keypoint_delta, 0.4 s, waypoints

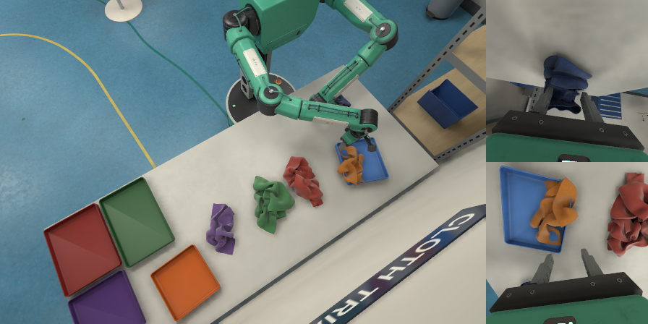R 451 1074 487, 0 100 0, -85 0 -53, 56. L 472 1181 782, 65 61 45, -57 0 82, 56. Base. Camera 2015, -1 94 35, 100 1 0

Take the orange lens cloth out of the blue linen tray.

R500500500500500500500500500 L498499499499502499499501499 B500500500
